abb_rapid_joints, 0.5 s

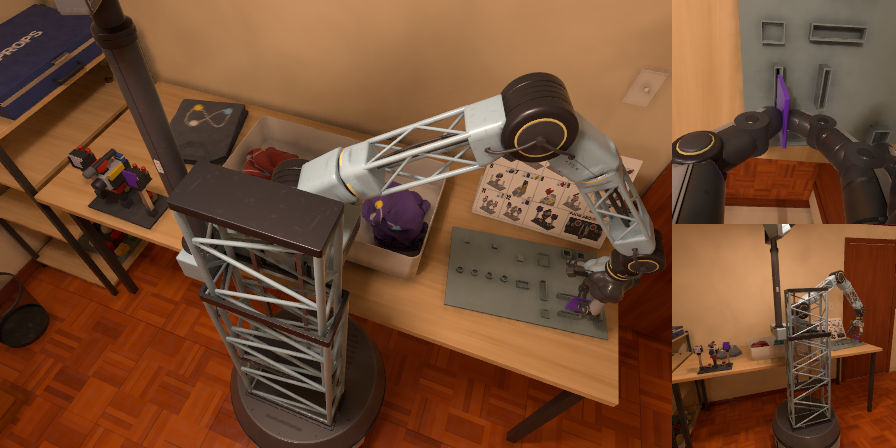R joints 75 53 -3 85 11 41 -92, 261 -740 112, 9 1 -100, 99 13 9, 0, tips 0 -12 175, 30 108 170, 0 10 177, -30 97 176. Torso joints 581. Base. Camera -507 -310 1181, 57 22 -79, 36 -93 0
MoveAbsJ [75.0,53.2,-2.6,85.3,11.0,41.5,-92.0], vmax, fine, tool0;
g_MoveTo 0.0;
Set_thumb [0.0,-12.0,175.3];
Set_index [30.3,108.2,170.1];
Set_middle [0.0,9.8,177.4];
Set_ring [-30.3,97.2,175.7];
Set_torso [580.5];
Set_base [0.0,0.0,0.0];

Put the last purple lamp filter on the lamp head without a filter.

MoveAbsJ [74.4,50.2,-3.6,85.6,11.5,44.3,-92.2], vmax, fine, tool0;
Set_thumb [0.0,-1.4,170.3];
Set_index [30.3,108.5,170.3];
Set_middle [0.0,-5.6,169.5];
Set_ring [-30.3,96.7,175.9];
Set_base [0.0,0.1,0.0];
